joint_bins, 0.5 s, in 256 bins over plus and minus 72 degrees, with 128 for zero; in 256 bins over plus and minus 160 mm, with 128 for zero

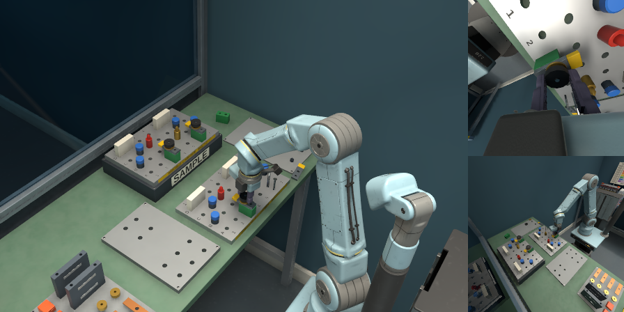R joints 30 15 15 121 -20 53 -99, 435 -118 948, -1 -1 -100, 96 -28 0, 32. Torso joints 449. Base. Camera -135 823 2070, 42 -63 -66, -81 -58 4

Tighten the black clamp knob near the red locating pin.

110 129 110 126 134 128 221 88 128 128 128 128
